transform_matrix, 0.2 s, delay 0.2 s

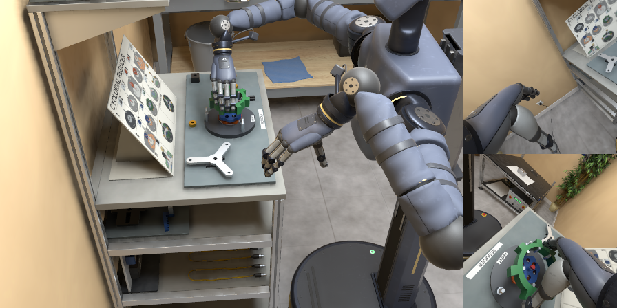R 471 -283 117, 1 -1 -100, -5 100 -1, 96, tips 15 -19 119, 21 111 122, 4 109 124, -13 119 114, -28 103 103. L 340 301 335, 0 0 -100, -100 0 0, 96, tips 15 12 123, 21 -106 124, 4 -106 125, -13 -107 122, -28 -104 102. Base. Camera 481 1111 1053, -1 -76 -65, -100 3 -2
right matrix: -0.999 -0.046 0.005 0.471 -0.046 0.999 -0.011 -0.283 -0.005 -0.011 -1.000 0.117; gripper: 0.096; thumb: 0.015 -0.019 0.119; index: 0.021 0.111 0.122; middle: 0.004 0.109 0.124; ring: -0.013 0.119 0.114; little: -0.028 0.103 0.103
left matrix: 0.000 -1.000 -0.001 0.340 -1.000 0.000 0.000 0.301 0.000 0.001 -1.000 0.335; gripper: 0.096; thumb: 0.015 0.012 0.123; index: 0.021 -0.106 0.124; middle: 0.004 -0.106 0.125; ring: -0.013 -0.107 0.122; little: -0.028 -0.104 0.102
base: 0.000 0.000 0.000

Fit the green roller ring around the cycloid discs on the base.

right matrix: -0.999 -0.050 -0.012 0.471 -0.050 0.999 -0.018 -0.282 0.013 -0.018 -1.000 0.093; thumb: 0.012 -0.003 0.123; index: 0.020 0.094 0.127; middle: 0.005 0.101 0.125; ring: -0.012 0.115 0.116
left matrix: -0.001 -1.000 -0.001 0.340 -1.000 0.001 0.000 0.301 0.000 0.001 -1.000 0.335
